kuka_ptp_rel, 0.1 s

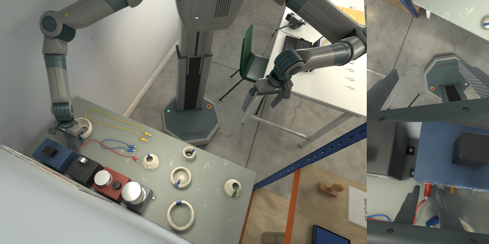R joints 12 74 -51 73 66 -33 41, 452 -750 66, 29 -19 -94, -55 -84 0, 34. L joints 74 41 -82 123 -101 95 -100, 494 168 336, 0 0 -100, 0 -100 0, 128. Torso joints 930. Base. Camera 913 -267 1034, -48 11 -87, 15 99 4

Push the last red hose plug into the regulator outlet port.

R: PTP_REL {A1 -0.19, A2 2.15, A3 0.20, A4 3.66, A5 -0.34, A6 -0.55, A7 0.43}
